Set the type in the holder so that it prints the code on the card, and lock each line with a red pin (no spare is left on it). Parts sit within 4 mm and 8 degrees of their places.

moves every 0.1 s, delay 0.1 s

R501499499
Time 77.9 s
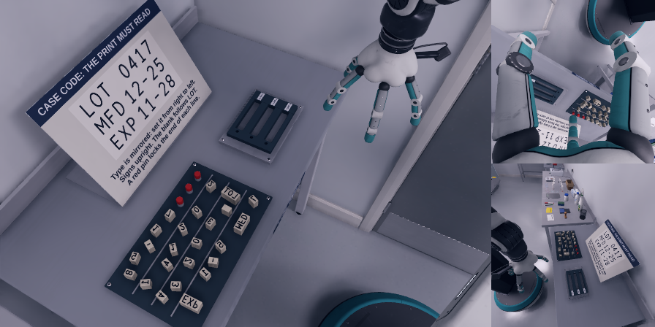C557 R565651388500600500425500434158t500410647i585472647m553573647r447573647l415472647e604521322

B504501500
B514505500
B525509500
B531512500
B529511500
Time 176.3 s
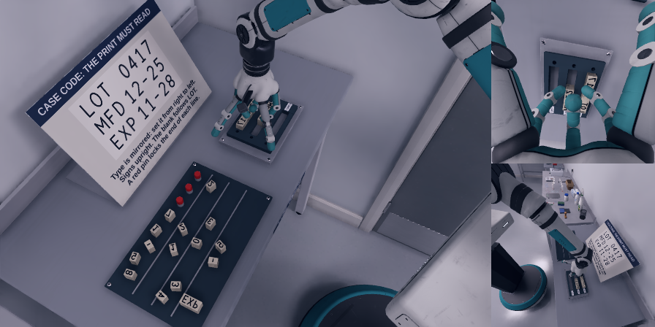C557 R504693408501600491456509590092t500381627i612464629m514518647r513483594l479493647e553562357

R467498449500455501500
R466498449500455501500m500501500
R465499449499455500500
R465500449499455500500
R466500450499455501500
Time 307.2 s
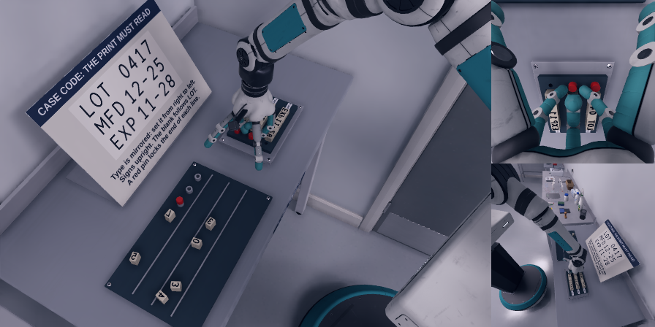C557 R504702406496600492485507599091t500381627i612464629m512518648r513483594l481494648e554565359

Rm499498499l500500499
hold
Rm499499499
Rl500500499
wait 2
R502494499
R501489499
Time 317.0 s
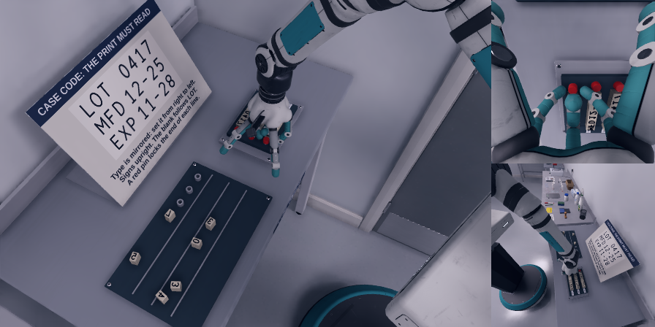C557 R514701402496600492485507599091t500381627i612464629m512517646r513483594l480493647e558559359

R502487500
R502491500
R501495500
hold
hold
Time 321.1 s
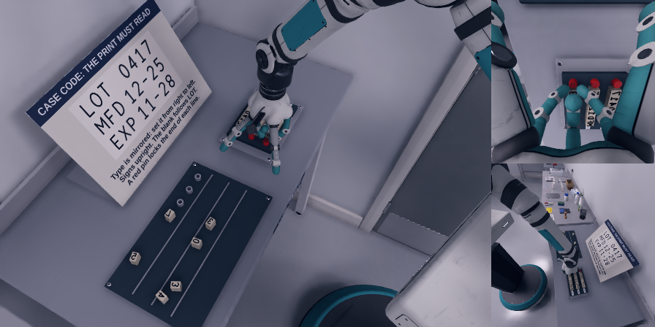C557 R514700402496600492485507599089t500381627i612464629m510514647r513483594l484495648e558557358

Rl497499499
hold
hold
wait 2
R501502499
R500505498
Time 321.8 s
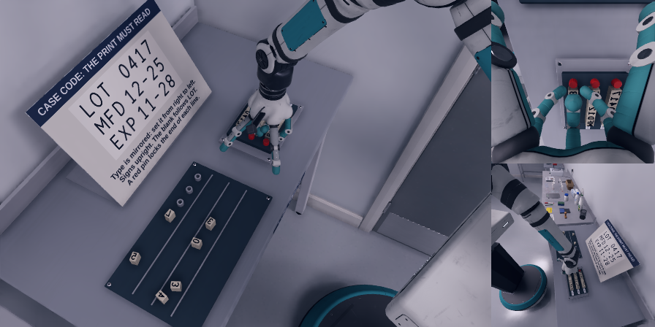C557 R514700402496600492485507599091t500381627i612464629m512517646r513483594l481494647e558558358

R500506498
R501505499
R501503500
R501502500
hold
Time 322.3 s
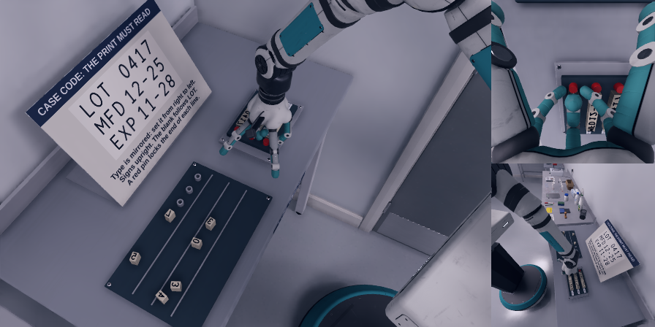C557 R514703401496600492485507599091t500381627i612464629m512517646r513483594l481494647e557560359

hold
hold
Rm495493500l508503500
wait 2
Rm497496499l504501499
Rm495494498l507502498
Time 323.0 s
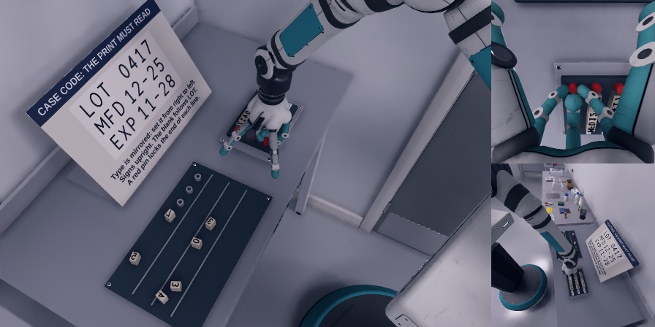C557 R514703402496600492485507599087t500381627i612464629m509512648r513483594l486495648e557560359

Rm494492496l509503496
Rm492490495l511504495
Rm491489493l513505493
Rm489489491l514506491
Rm489490492l513507491
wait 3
R501498500
R501497500
R501496500
hold
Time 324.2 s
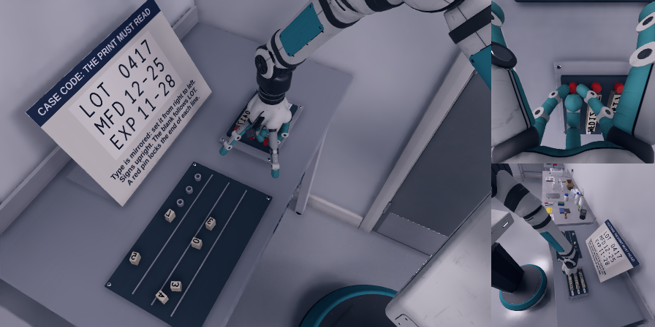C557 R514703402496600492485507599086t500381627i612464629m509511648r513483594l487495648e557559359

hold
hold
Rm504506500l493498500
Rm505507500l492497500
Rm505507500l492497500
hold
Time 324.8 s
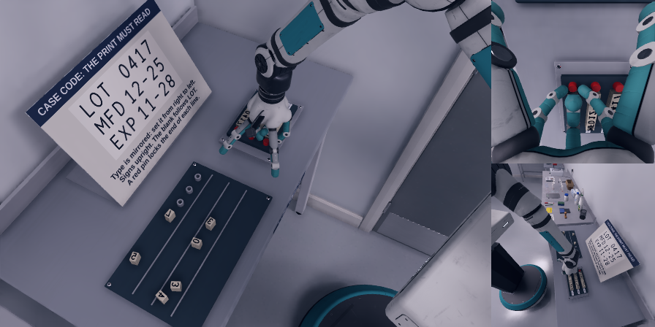C557 R514702402496600492485507599091t500381627i612464629m512516648r513483594l481493647e557559359

Rm500501500l499500500
Rm499499499l501501500
hold
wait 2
R501490499
R501479499
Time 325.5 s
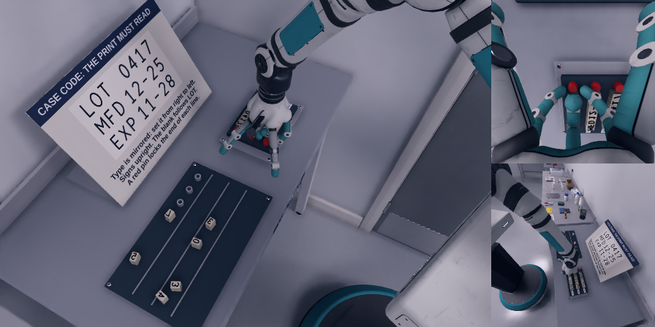C557 R514701402496600492485507599091t500381627i612464629m512516647r513483594l480494647e558558358

R502467500
R503461502
R504458507
R506458511
R507461515
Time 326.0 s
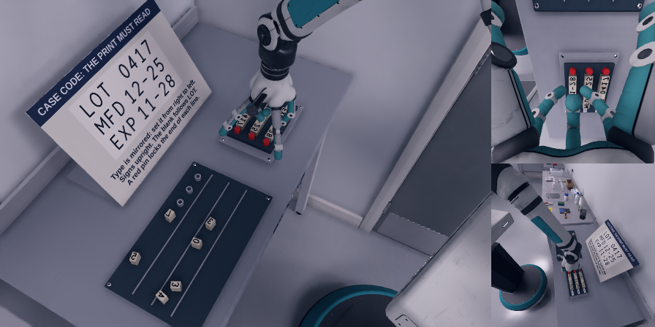C557 R515679405495600492485507599091t500381627i612464629m512516647r513483594l480494647e564547353

R507465518
R508471518
R507476517
R506483512
R505488509
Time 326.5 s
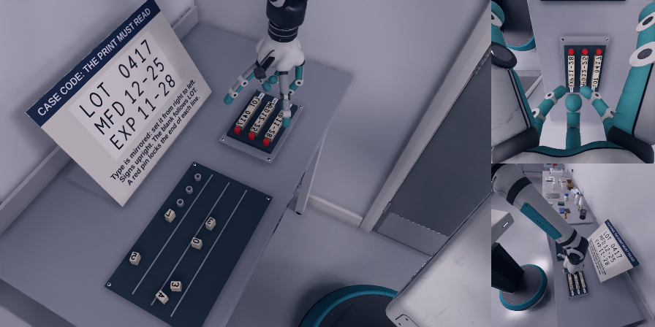C557 R518667413496600492485507599091t500381627i612464629m512516647r513483594l480494647e569542352

R503494505
R501497502
hold
hold
hold
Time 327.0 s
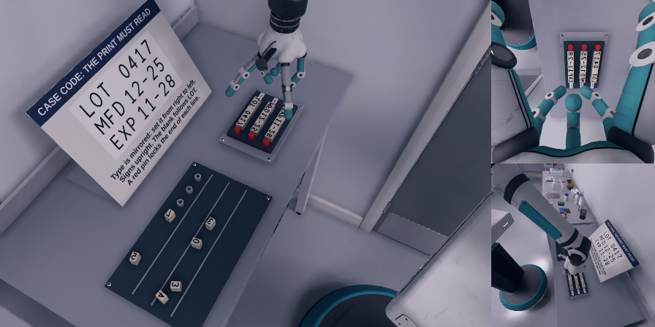C557 R518665414496600492485507599091t500381627i612464629m512516647r513483594l480494647e570542353

hold
hold
hold
hold
hold
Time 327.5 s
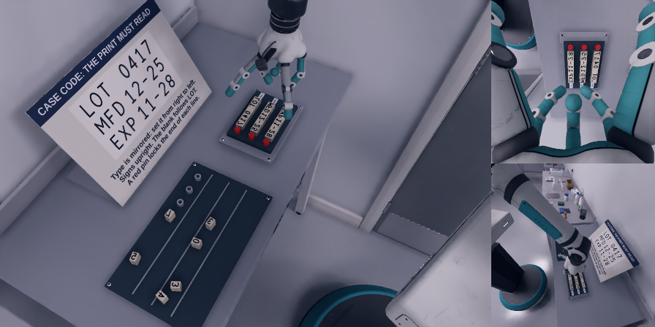C557 R518665414496600492485507599091t500381627i612464629m512516647r513483594l480494647e569542353

done
